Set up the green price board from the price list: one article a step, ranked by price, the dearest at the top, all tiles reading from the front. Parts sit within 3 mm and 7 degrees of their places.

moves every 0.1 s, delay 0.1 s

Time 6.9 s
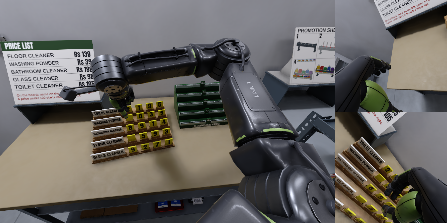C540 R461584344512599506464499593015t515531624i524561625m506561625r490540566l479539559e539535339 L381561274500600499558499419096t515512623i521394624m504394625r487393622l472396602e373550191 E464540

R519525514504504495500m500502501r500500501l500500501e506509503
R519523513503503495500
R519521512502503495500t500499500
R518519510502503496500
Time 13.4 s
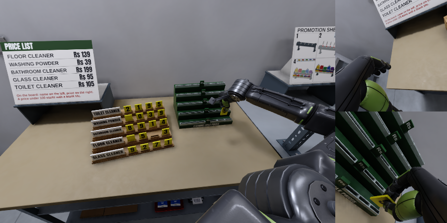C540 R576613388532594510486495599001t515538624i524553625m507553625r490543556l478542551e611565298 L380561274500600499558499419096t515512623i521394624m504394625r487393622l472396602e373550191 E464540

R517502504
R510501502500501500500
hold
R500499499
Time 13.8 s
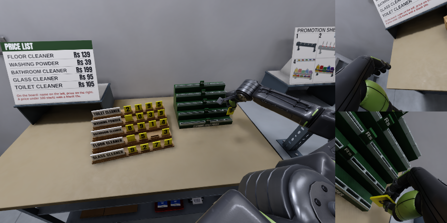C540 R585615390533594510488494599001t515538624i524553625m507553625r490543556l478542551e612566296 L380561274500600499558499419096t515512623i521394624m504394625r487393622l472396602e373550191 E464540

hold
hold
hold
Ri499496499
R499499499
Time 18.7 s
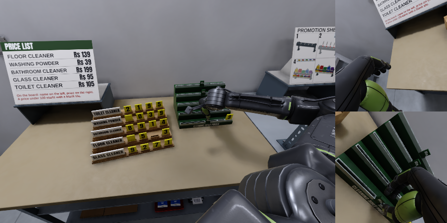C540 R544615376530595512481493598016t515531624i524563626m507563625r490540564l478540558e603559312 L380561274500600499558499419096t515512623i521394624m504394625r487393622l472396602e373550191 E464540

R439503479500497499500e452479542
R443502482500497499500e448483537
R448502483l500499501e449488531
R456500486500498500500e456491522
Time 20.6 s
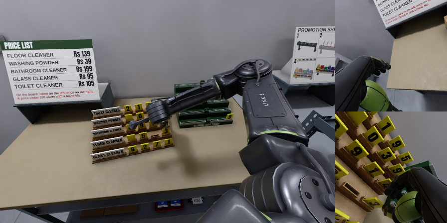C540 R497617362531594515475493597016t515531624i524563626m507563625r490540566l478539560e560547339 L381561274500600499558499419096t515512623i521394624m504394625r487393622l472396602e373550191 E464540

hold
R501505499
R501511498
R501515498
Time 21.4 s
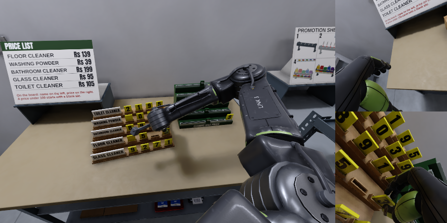C540 R497626362531594514475493597016t515531624i524563626m507562625r490540566l478539560e559552340 L381562274500600499558499419096t515512623i521394624m504394625r487393622l472396602e373551191 E464540

R501502499500499500500i500494500m500495500
Rt500503500i500496500m500495500
Rt500503500i500496500m500495500
Rt500503500i500495500m500495500
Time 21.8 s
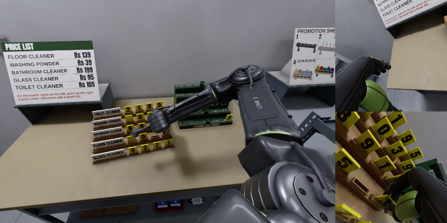C540 R497627362531594515474493596005t515536624i524556625m506556625r490540566l478539560e559552340 L381562274500600499558499419096t515512623i521394624m504394625r487393622l472396602e373550191 E464540

Rt500499500i500495500m500495500
Rt500503499i499499499m500499499
Rt501509497i499499498m500498498r500500497l501501498
Rt501512496i499499498
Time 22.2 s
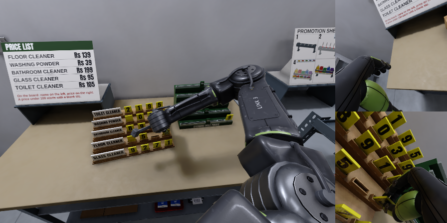C540 R497627362531594515474493596003t515535625i524552626m506552626r490540566l478539560e559552340 L381562274500600499558499419096t515512623i521394624m504394625r487393622l472396602e373550191 E464540

R501497499t501510497i499497499m500497498r500500497l501500497
R501488499i499495499m499495498r500500497l501500497
R503479501r500500497
R518477507r500500497l500500498
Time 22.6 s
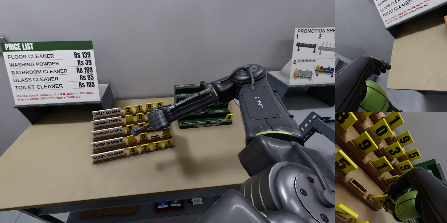C540 R497624362531594515474493596001t515538624i524554625m506554625r490540562l479539556e559551340 L381562274500600499558499419096t515512623i521394624m504394625r487393622l472396602e373550191 E464540

R536480512500501500500r500500497l500500498
R551483516
R560486518500502500500m500496498r500501497l500501498
R565490518500503500500
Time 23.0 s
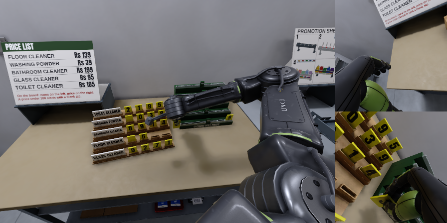C540 R513616368531594514475493597001t515538624i524554625m506553625r490540559l479540554e576550334 L381562274500600499558499419096t515512623i521394624m504394625r487393622l472396602e373550191 E464540

R566492518500503500500
R565496518500503500500r499501498l500501499
R566500520501504500500e539521458
R562504520501504499500e528520463
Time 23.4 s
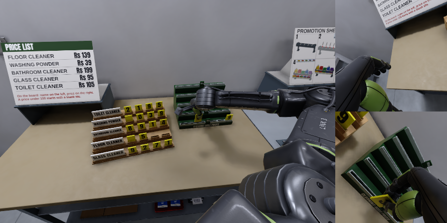C540 R541614376531594513480494598001t515538624i524554625m506553625r490541557l478541552e599557317 L380562274500600499558499419096t515512623i521394624m504394625r487393622l472396602e373550191 E464540

R556507519500504499500r500502499l500501499e520518470
R548508518500503500500
R540509516501503500500
R533508513
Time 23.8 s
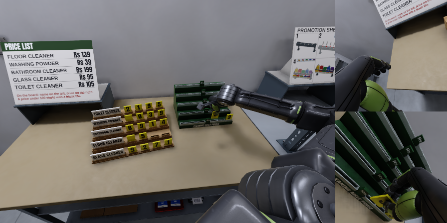C540 R564617384532594511485494599001t515538624i524554625m506553625r490543556l478542551e608563304 L380561274500600499558499419096t515512623i521394624m504394625r487393622l472396602e373550191 E464540

R525506510
R517506507500501499500
R510505504
R504502501
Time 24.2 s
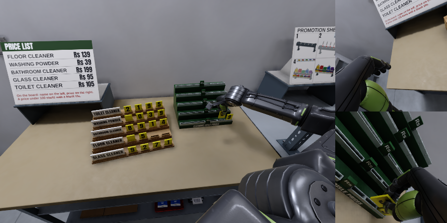C540 R574620389533594510487494599001t515538624i524554625m506553625r490543556l478542551e610564301 L380561274500600499558499419096t515512623i521394624m504394625r487393622l472396602e373550191 E464540

hold
hold
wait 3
R498498499
hold
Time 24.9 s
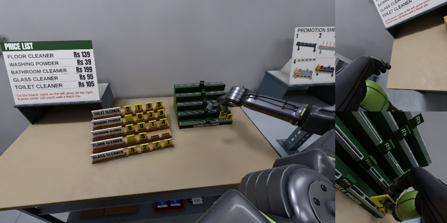C540 R574620389533594510487494599001t515538624i524554625m506553625r490543556l478542551e610564301 L380561274500600499558499419096t515512623i521394624m504394625r487393622l472396602e373550191 E464540

hold
hold
R500500498500499501500
R501501498500496502500
R501503498500496501500
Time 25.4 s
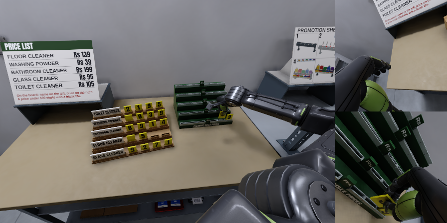C540 R574620389533594511486493599001t515538624i524554625m506553625r490543556l478542551e610564301 L380561274500600499558499419096t515512623i521394624m504394625r487393622l472396602e373550191 E464540

R500504498
R499505499500499500500
R499504499
R500504499
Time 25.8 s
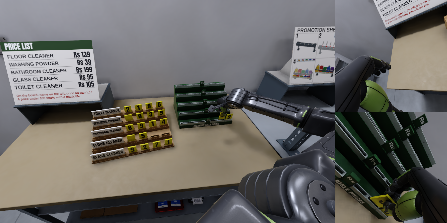C540 R574623388531594512483494598001t515538624i524554625m506553625r490543556l478542551e610565300 L380561274500600499558499419096t515512623i521394624m504394625r487393622l472396602e373550191 E464540

R500504499
R500505499
R500506499
R500498499
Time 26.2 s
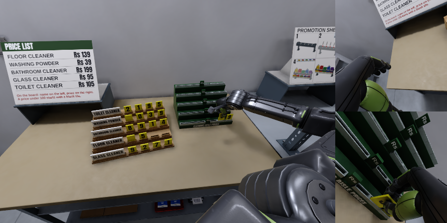C540 R574624389531594512482493598001t515538624i524553625m506553625r490543556l478542551e610564300 L380561274500600499558499419096t515512623i521394624m504394625r487393622l472396602e373550191 E464540

hold
hold
hold
hold
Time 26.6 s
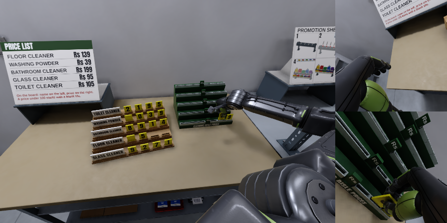C540 R574624389531594512482493598001t515538624i524554625m506553625r490543556l478542551e610564300 L380561274500600499558499419096t515512623i521394624m504394625r487393622l472396602e373550191 E464540

hold
R500496499
R500494498
R499492498501500500500
R499492498502500500500
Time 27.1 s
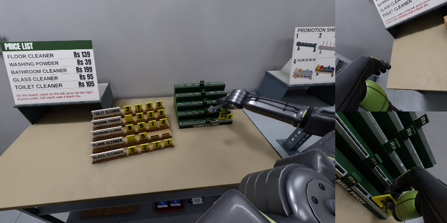C540 R574623388531594512482493598001t515538624i524554625m506553625r490543556l478542551e611564300 L380561274500600499558499419096t515512623i521394624m504394625r487393622l472396602e373550191 E464540

R499493498
R499496498501501500500
hold
hold
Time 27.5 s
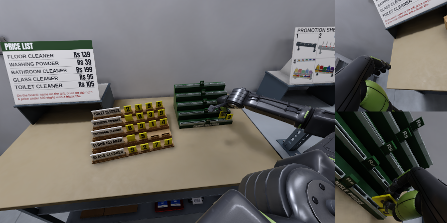C540 R574621388531594514483491598001t515538624i524554625m506553625r490543556l478542551e611565299 L380561274500600499558499419096t515512623i521394624m504394625r487393622l472396602e373550191 E464540

hold
R500500499
R500502499501500499500
R500503499
R499504499
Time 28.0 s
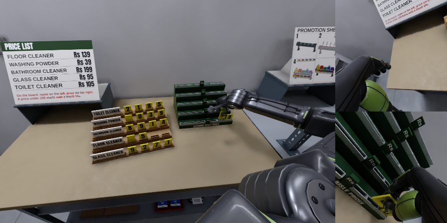C540 R574622388532594514483491598001t515538624i524554625m506553625r490543556l478542551e611565299 L380561274500600499558499419096t515512623i521394624m504394625r487393622l472396602e373550191 E464540

R499504499
R500504499
R500504499
R500505499
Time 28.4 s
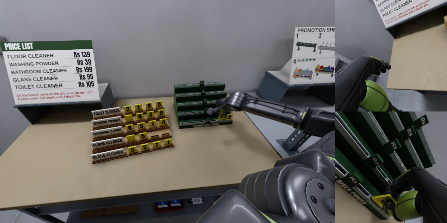C540 R574624388532594514483491598001t515538624i524554625m506553625r490543556l478542551e611564299 L380561274500600499558499419096t515512623i521394624m504394625r487393622l472396602e373550191 E464540

R500505499
R500505499
R500499499
hold
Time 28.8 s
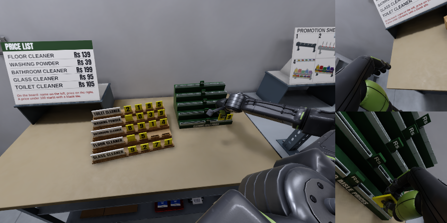C540 R574626389532594515483490598001t514538624i524553625m506553625r490543556l478542551e611564300 L380561274500600500558499419096t515512623i521394624m504394625r487393622l472396602e373550192 E464540

hold
hold
Rt502508498i499495498m500496498
hold
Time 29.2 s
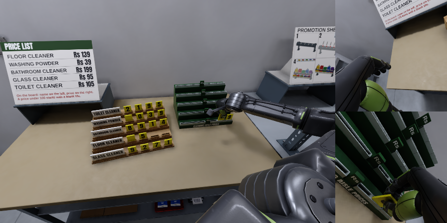C540 R574625388532594514483491598001t515538624i524554625m506553625r490543556l478542551e610564300 L380561274500600499558499419096t515512623i521394624m504394625r487393622l472396602e373550191 E464540

R500498499
R500495499
R500492499
R499491499501500499500
